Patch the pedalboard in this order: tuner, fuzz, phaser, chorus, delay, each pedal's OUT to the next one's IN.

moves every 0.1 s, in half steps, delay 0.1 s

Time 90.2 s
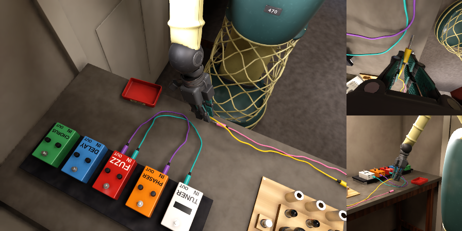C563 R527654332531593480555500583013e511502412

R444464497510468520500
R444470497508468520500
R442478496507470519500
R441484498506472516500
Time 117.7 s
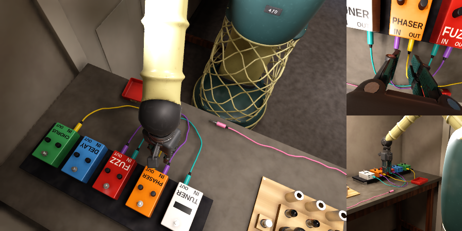C563 R497652300500600499416500555030e506520393

R544494528501534498500
R543496525500534500500e539476506
R545498526502534501500
R547500527503532499500
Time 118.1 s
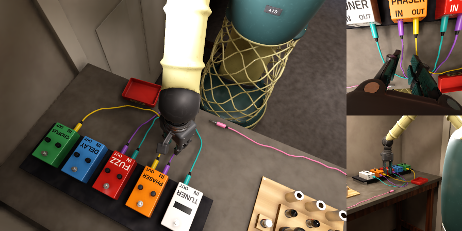C563 R507651306500600499433500575029e516513395

R548500525501532498500
R547500523500534500500
R545500522500532500504
R545502522500532500500
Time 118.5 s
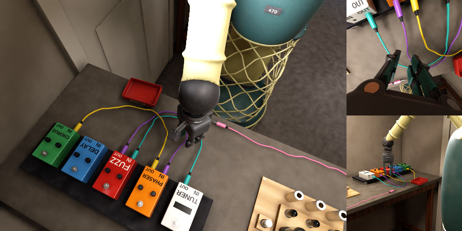C563 R517651312500600500454500589029e527509395

R543502521500534500500
R544504524500534500497
R545506522500532500500
R545508522501532498500
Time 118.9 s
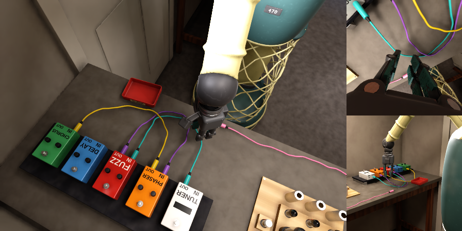C563 R526652317500600499478501598030e540505396

R544510524503534499500
R542508523500532500500
R545506522500532500500
R544510524500534500500e531496504
